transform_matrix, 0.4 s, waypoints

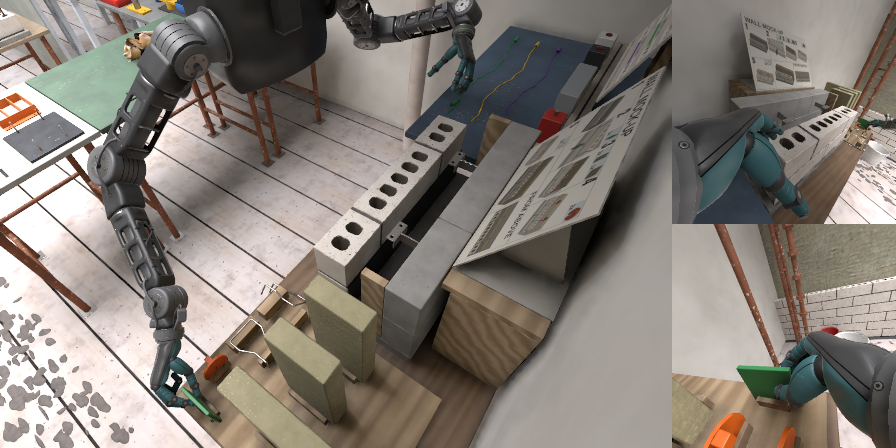R 476 -660 782, 73 13 -67, 18 -98 0, 4, tips 15 36 124, 24 55 125, 7 55 125, -10 40 60. L 323 370 1040, -13 -70 -70, -96 27 -9, 96, tips 15 12 123, 21 -106 124, 4 -106 125, -13 -107 122. Base. Camera 905 -542 1672, -50 39 -78, 67 74 -6
right matrix: 0.663 0.179 0.727 0.476 0.120 -0.984 0.133 -0.660 0.739 -0.001 -0.674 0.782; gripper: 0.004; thumb: 0.015 0.036 0.124; index: 0.024 0.055 0.125; middle: 0.007 0.055 0.125; ring: -0.010 0.040 0.060
left matrix: -0.254 -0.958 -0.135 0.323 -0.661 0.274 -0.699 0.370 0.706 -0.089 -0.702 1.040; gripper: 0.096; thumb: 0.015 0.012 0.123; index: 0.021 -0.106 0.124; middle: 0.004 -0.106 0.125; ring: -0.013 -0.107 0.122
base: 0.000 0.000 0.000

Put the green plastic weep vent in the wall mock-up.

right matrix: 0.663 0.179 0.727 0.473 0.120 -0.984 0.133 -0.654 0.739 -0.001 -0.674 0.861; gripper: 0.000; thumb: 0.016 0.047 0.120; index: 0.023 0.050 0.123; middle: 0.006 0.049 0.123; ring: -0.010 0.042 0.056
